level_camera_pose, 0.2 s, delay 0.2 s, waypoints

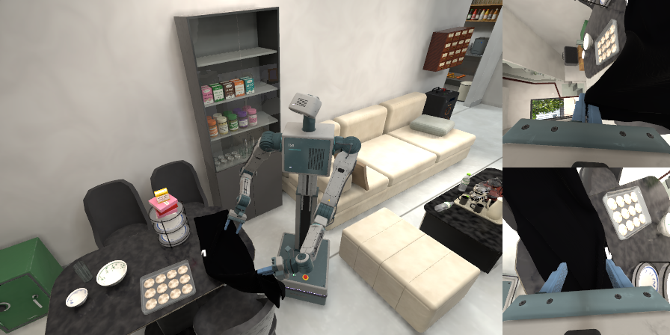R -220 1220 1144, -45 81 -38, -88 -48 1, 70. L -38 1059 720, -95 31 4, 31 95 -2, 3. Camera 2162, -4 55 83, 100 8 0
R445805536455581462412452501070 L491765430405531504531595498003

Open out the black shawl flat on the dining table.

R445803526457581460410461518070 L491765430405531504531595499000
